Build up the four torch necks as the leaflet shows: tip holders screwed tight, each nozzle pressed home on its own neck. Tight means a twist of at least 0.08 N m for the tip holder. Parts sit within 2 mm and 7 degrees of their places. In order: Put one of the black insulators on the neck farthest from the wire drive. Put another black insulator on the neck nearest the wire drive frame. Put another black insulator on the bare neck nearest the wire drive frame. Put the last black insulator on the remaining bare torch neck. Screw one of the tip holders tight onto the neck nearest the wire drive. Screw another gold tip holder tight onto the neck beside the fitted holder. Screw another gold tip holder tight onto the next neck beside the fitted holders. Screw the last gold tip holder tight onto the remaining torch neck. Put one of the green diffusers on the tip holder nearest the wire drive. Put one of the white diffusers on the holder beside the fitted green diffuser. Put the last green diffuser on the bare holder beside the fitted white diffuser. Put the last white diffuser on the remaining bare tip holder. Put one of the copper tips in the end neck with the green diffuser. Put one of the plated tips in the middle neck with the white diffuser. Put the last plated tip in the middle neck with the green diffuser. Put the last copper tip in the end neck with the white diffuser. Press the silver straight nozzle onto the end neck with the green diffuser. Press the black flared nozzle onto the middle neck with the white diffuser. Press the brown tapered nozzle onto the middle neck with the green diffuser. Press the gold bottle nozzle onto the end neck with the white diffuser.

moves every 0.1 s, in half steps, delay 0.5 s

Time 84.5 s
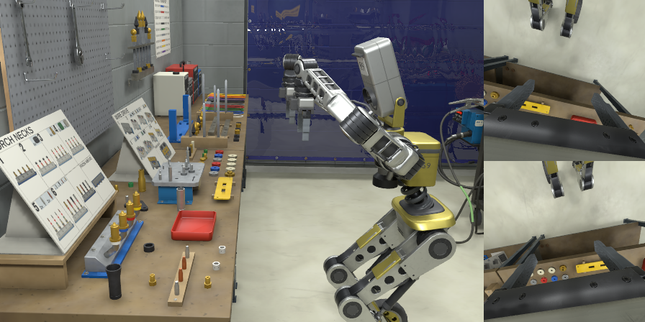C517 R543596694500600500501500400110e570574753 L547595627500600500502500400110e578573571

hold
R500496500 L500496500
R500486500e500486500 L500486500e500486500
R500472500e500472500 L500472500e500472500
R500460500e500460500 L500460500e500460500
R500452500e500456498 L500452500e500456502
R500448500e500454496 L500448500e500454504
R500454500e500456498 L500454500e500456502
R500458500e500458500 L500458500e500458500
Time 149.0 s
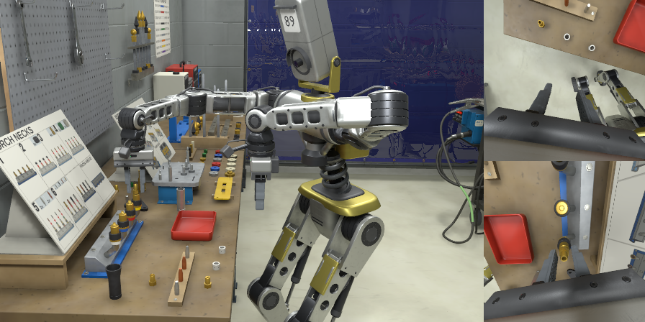C517 R419626576500600500407500464027e456570639 L508614525500600500498500600047e573548494

R500500500502390500500
R500500500502398500500
R500500500500436500500
R500500500500476500500
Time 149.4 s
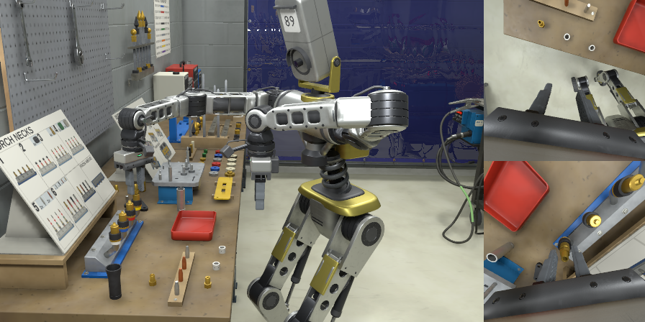C517 R419626576500600499461500408027e455571639 L508614525500600500498500600047e573548494

hold
R500500500500500500473
R500500500
hold
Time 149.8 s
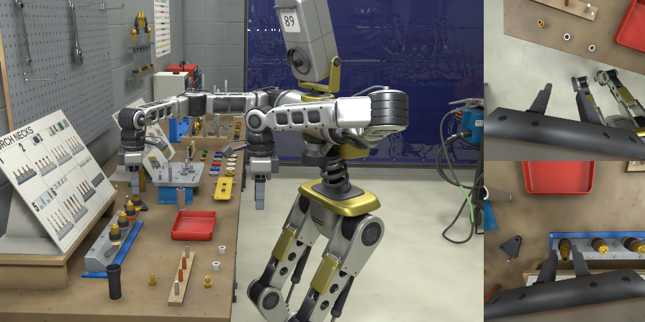C517 R419626577500600500528500404027e456571639 L508614525500600500498500600047e573548494

hold
R500500502500508500500
R500500502500546500500
R500500502500586500500
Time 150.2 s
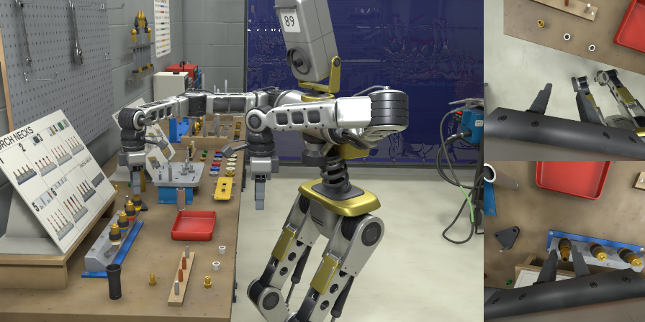C517 R419626576500600500538500408015e456571639 L508614525500600500498500600047e573548494

R500500502500606500500
R500498502500610500500e500492500
R500498502500612500500
R500500502500612500500
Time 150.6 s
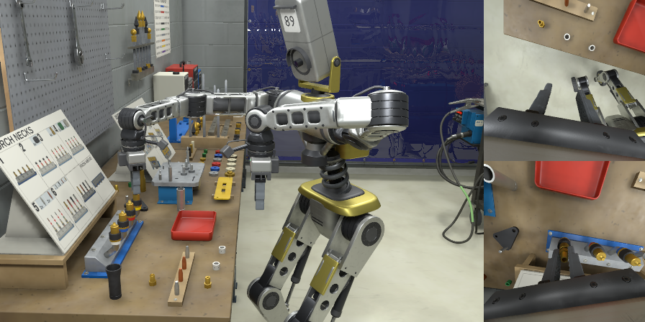C517 R419626576500600500533500406015e456571639 L508614525500600500498500600047e573548494

R500498502500612500500
R500498502500612500500
R500498502500612500500
R500498502500612500500
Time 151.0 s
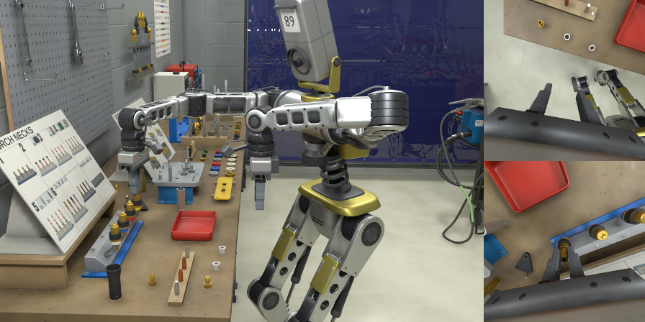C517 R419626576500600500459500409015e456570639 L508614525500600500498500600047e573548494

R500498502500612500500
R500498502500612500500
R500498502500612500500
R500498502500612500500
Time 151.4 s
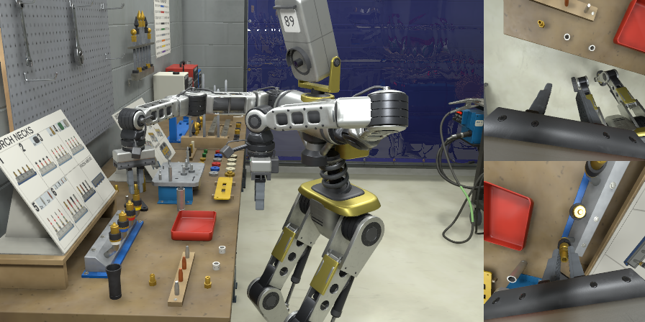C517 R419626576500600500406500467015e456570639 L508614525500600500498500600047e573548494

R500498504500612500500e500490502
R500498504500610500500
R500498504500610500500
R500498502500612500500
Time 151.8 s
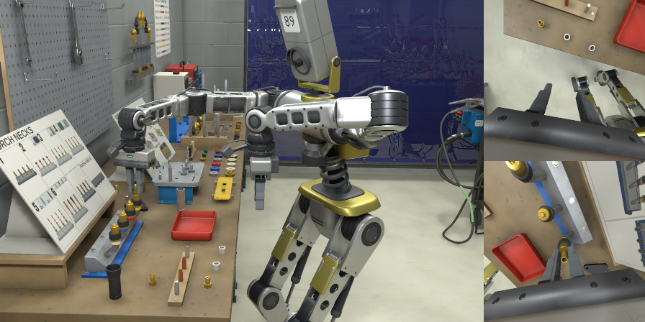C517 R419626576500600500411500545015e456570639 L508614525500600500498500600047e573548494

R500498502500612500500
R500498502500612500500
R500498502500612500500
R500498502500612500500
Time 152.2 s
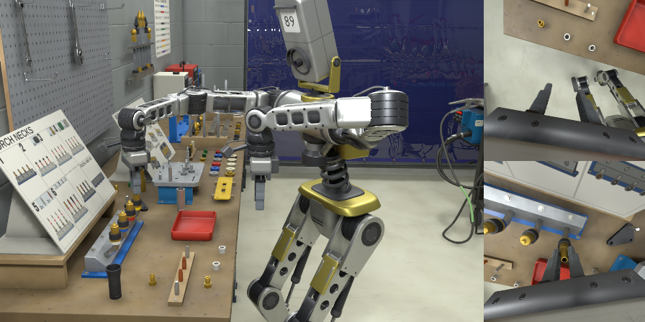C517 R419626576500600500470500595015e456568639 L508614525500600500498500600047e573548494

R500498502500612500500
R500498502500612500500
R500498502500612500500
R500498502500604500500
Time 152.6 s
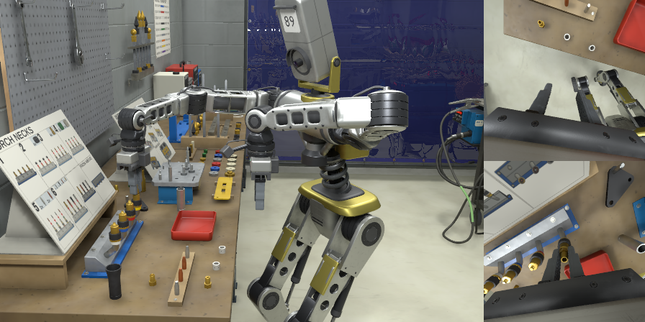C517 R419626576500600500540500592015e456568639 L508614525500600500498500600047e573548494

R500498502500566500500
R500498502500526500500
hold
hold
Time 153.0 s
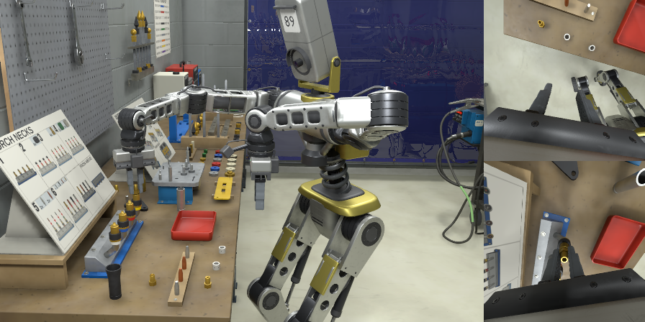C517 R419626576500600500597500525015e456567639 L508614525500600500498500600047e573548494

R500498502500502500514
R500498502500502500512
hold
hold
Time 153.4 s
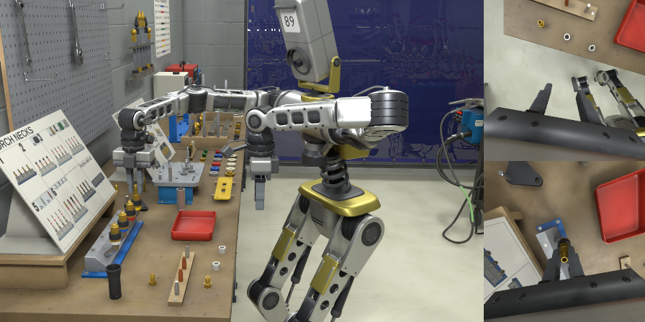C517 R419626576500600500599500486015e456567639 L508614525500600500498500600047e573548494

R500500500500492500500
R500500500500454500500
R500500500500414500500
R500500500500396500500
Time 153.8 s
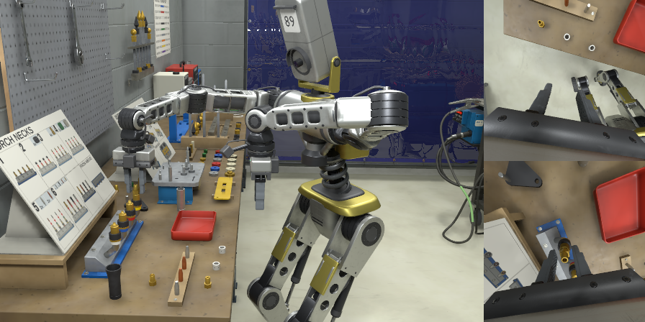C517 R419626577500600500599500485027e456567639 L508614525500600500498500600047e573548494

R500500500500392500500
R500502500500390500500
R500502500500390500500
R500500500500390500500
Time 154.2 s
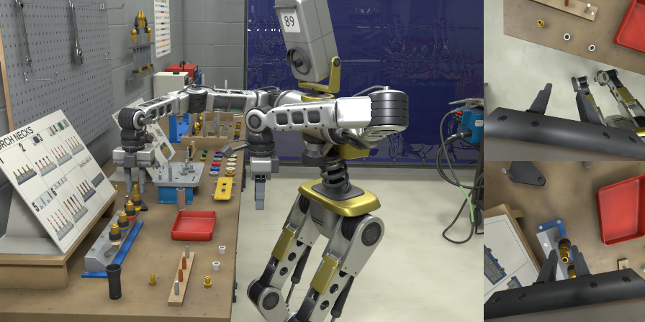C517 R419626577500600500600500499027e456567639 L508614525500600500498500600047e573548494

R500498500500390500500
R500500500500390502500
R500500500500390502500
R498500500500390500500
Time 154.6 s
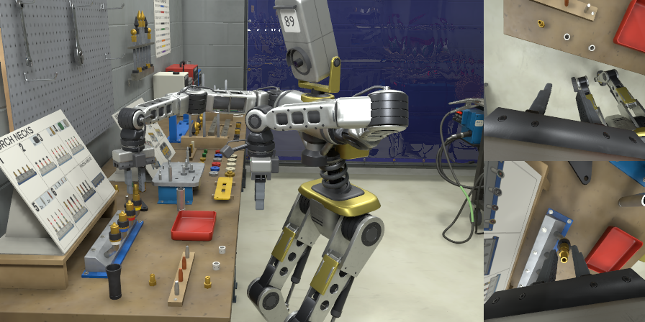C517 R419626577500600500564500577027e456568639 L508614525500600500498500600047e573548494

R500500500500392500500
R500500500500392500500
R500500500500390500500
R500500500500390500500
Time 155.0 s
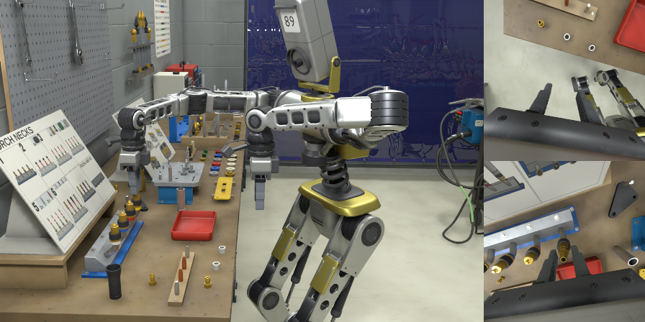C517 R419626577499600500489500599027e456569639 L508614525500600500498500600047e573548494

R500500500500390500500
R500500500500390500500
R500500500500390500500
R500500500500390500500
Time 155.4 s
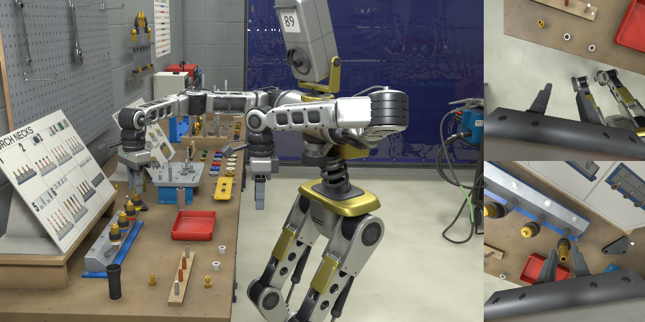C517 R419626577500600499421500561027e456570639 L508614525500600500498500600047e573548494

R500500500500392500500
R500500500500392500500
R500500500500390500500
R500500500500390500500
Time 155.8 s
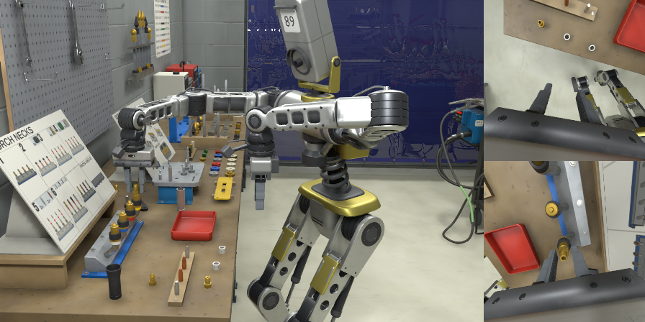C517 R419626577500600500401500485027e456570639 L508614525500600500498500600047e573548494

R500500500500390500500
R500500500500390500500
R500500500500398500500
R500500500500436500500
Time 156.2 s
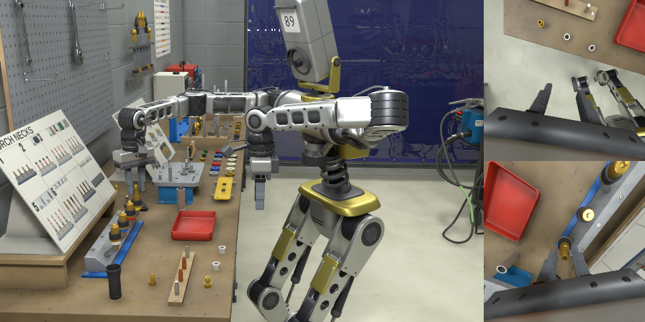C517 R419626576500600500434500425027e456571639 L508614525500600500498500600047e573548494

R500500500500476500500
hold
R500500500500500500473
hold
